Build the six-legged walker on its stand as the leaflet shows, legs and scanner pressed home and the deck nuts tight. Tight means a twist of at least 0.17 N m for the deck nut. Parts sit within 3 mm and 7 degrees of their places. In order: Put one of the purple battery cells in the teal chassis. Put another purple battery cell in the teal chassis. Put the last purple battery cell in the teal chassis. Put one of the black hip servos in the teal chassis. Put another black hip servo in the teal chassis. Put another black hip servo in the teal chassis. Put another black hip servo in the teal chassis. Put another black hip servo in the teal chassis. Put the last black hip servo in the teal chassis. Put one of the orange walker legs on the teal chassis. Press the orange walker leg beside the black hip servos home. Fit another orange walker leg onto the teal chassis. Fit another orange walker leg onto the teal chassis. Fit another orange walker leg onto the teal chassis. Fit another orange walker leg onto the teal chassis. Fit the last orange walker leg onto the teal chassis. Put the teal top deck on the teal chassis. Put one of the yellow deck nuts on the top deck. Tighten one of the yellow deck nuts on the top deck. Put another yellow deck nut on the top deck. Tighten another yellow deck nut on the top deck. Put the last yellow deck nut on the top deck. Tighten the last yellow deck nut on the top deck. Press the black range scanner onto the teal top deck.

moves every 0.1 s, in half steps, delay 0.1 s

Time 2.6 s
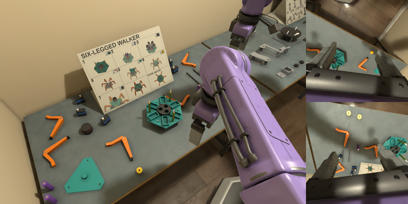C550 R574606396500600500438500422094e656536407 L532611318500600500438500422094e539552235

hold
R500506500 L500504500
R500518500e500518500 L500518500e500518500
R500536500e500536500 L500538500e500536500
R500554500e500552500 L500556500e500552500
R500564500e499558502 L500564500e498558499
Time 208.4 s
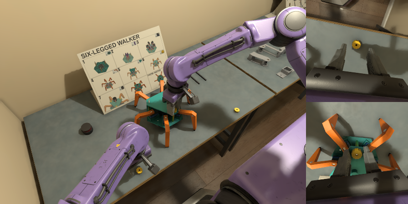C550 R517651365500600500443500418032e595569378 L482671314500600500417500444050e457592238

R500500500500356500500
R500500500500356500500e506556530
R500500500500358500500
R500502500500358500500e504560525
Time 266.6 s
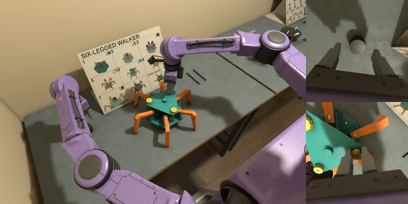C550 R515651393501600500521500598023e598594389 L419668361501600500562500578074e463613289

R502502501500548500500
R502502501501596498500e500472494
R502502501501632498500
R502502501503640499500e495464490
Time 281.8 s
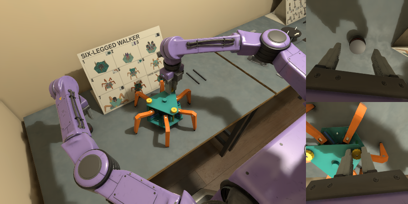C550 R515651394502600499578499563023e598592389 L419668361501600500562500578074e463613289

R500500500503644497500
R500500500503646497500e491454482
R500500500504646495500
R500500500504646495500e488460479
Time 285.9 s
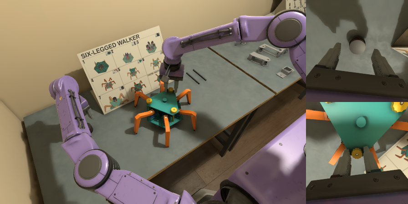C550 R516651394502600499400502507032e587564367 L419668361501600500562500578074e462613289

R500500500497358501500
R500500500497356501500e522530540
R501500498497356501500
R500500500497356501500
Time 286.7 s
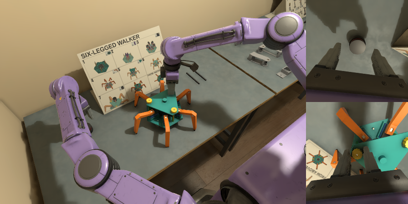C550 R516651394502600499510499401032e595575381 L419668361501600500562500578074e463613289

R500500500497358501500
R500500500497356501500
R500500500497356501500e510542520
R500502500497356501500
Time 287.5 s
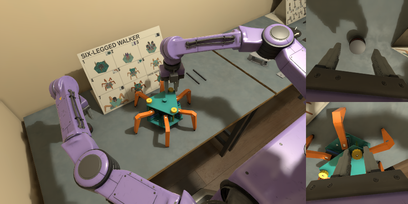C550 R515651394502600499597498526032e598588388 L419668361501600500562500578074e462613289

hold
R500500500500486500500
hold
hold
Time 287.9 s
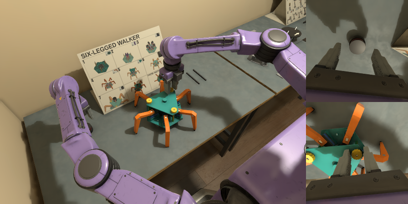C550 R515651394502600499577499563032e598592389 L419668361501600500562500578074e463613289

R501500498500504500477
R501500498500514500500
R500500500500554500500e501486496
R500500500502598501500e500474494
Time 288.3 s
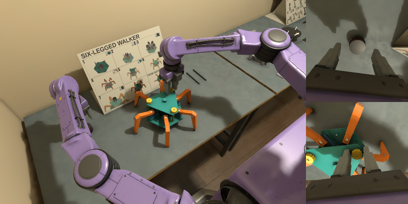C550 R515651394502600499580499560032e598591389 L419668361501600500562500578074e463613289

R500498500503630499500
R500498500503640499500e496462488
R500498500503642497500
R500498500503642497500e491462482
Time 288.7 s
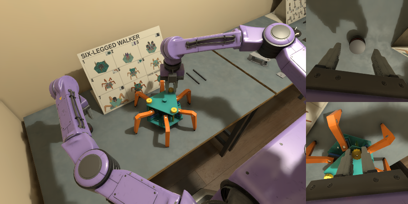C550 R515651394501600498599499489023e598586387 L419668361501600500562500578074e462613289

R500498500503642497500
R500498500503642497500e489462477
R500498500503644497500
R499498502503644497500
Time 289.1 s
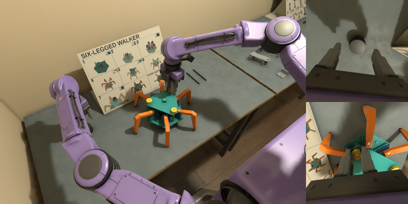C550 R516651393501600499557498418023e597579384 L419668361501600500562500578074e463613289

R499498502503644497500e485462471
R499498502503642497500
R499498502505642498500
R499498502505642498500e481464464
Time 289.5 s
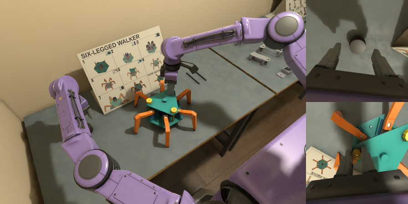C550 R516651393502600498474499403023e594573380 L419668361501600500562500578074e463613289

R499498502505642498500
R499498502505642498500
R501498503505642498500e477472458
R501498503506642496500
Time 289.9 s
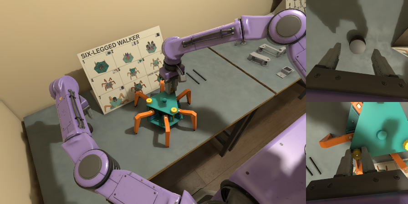C550 R515651393501600498410500457023e591567373 L419668361501600500562500578074e463613289

R501498503504642495500
R501498503504642495500e474482455
R501498503503644497500
R501498503503644497500
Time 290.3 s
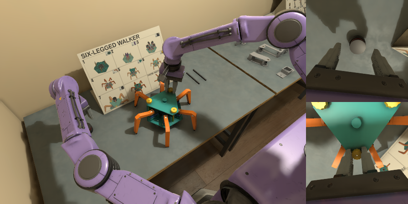C550 R515651393501600498408502540023e586563366 L419668361501600500562500578074e463613289

R501498503503642497500
R501498503503634497500e474494459
R501498503503594497500
hold
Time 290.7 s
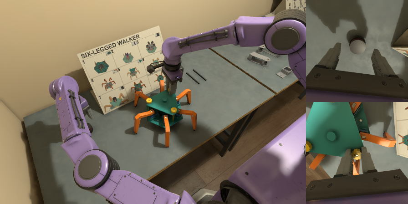C550 R515651393501600498468502595023e582561358 L419668361501600500562500578074e462613289

R501496503501514498500
hold
hold
R500500500500500500500
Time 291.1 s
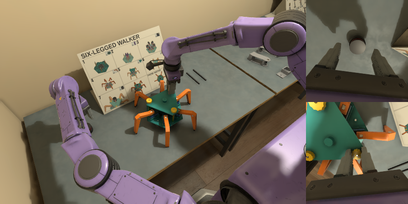C550 R515651393501600498481502598023e581561357 L419668361501600500562500578074e462613289

hold
hold
hold
R502498501500494500510
R501498503501484498509
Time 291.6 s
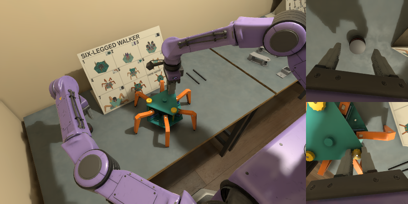C550 R515651393501600498481502598023e581561356 L419668361501600500562500578074e462613289

R501498503500446500500
R502500501500404500500
R503500499497372501500
R503500499497360501500e526510545
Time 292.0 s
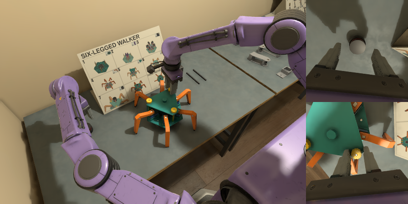C550 R515651394502600499447502585032e582561358 L419668361501600500562500578074e462613289

R500500500497358501500
R500500500497360501500
R500498500497360501500
R500498500497360501500e525524545
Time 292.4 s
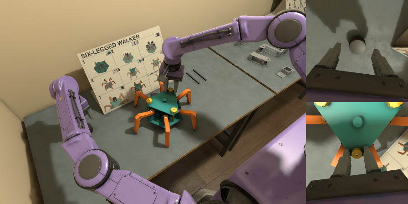C550 R515651394502600499401502516032e586563366 L419668361501600500562500578074e462613289

R500500500497360501500
R500500500497360501500
R500500500497360501500
R500500500498358499500e518534538
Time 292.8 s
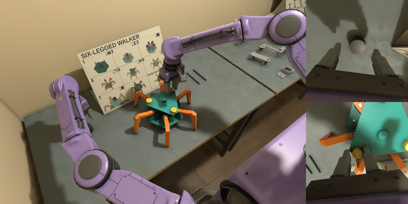C550 R515651394502600499423501437032e591567373 L419668361501600500562500578074e462613289

R502500501498360499500
R500500500497360501500
R500500500497360501500e517536531
R501500498497360501500
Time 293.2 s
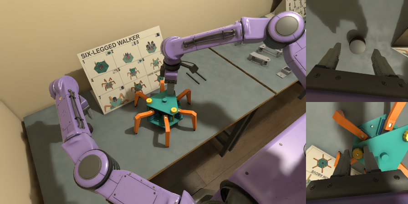C550 R515651394502600499497499400032e594573379 L419668361501600500562500578074e462613289

R500500500497360501500
R500500500497360501500e510540525
R500500500497358501500
R502502501497358501500e509544522
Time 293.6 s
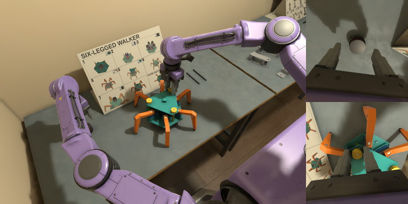C550 R515651394502600499573498432032e596579384 L419668361501600500562500578074e462613289

R500500500497360501500
R500500500497368501500e505542517
R500500500499408502500
R500500500500452500500
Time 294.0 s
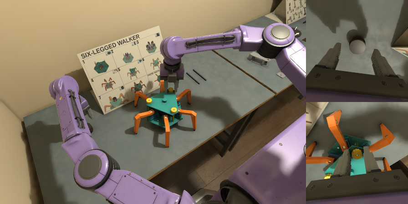C550 R515651394502600499600498507032e598586387 L419668361501600500562500578074e462613289

hold
hold
hold
R500500500500504500477
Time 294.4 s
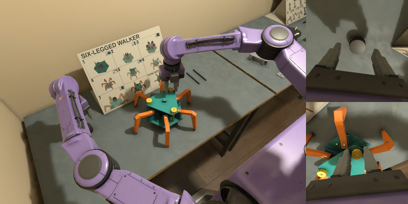C550 R515651394502600499598498520032e598588388 L419668361501600500562500578074e462613289

R500500500500514500500
R500500500500552500500
R500500500502592501500e497474490
R500500500503622499500
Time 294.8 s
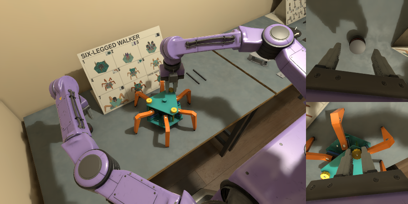C550 R515651394502600499600498503023e598587388 L419668361501600500562500578074e463613289

R500500500503632499500e493466485
R500500500503636499500
R500500500503636499500
R500500500503636497500e487462476
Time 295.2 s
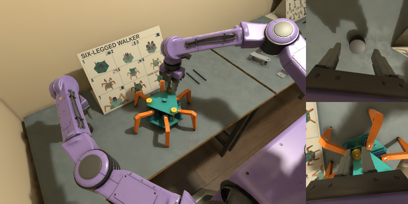C550 R516651394501600499572498431023e597581385 L420668361500600500562500578074e462613289

R500500500503634497500
R499500502503634497500
R499500502504636499500e485466471
R499500502505636498500
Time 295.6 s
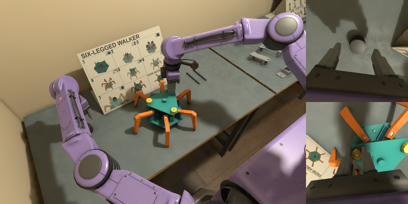C550 R516651393502600498499498400023e595574381 L420668361500600500562500578074e463613289

R499500502505636498500
R499500502505634498500e480468465
R499500504505634498500
R499500504505634498500
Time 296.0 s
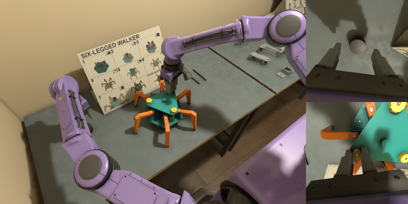C550 R516651393502600498426500432023e592569375 L419668361501600500562500578074e462613289

R499500504505636498500
R501500504506636496500e475478457
R501500504504636495500
R501500504503634497500
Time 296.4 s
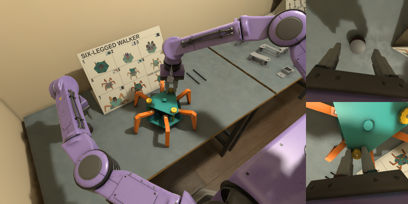C550 R515651393501600499400501507023e588564369 L419668361501600500562500578074e463613289

R501500504503628497500
R501500504503590497500
R502500505503548497500
hold
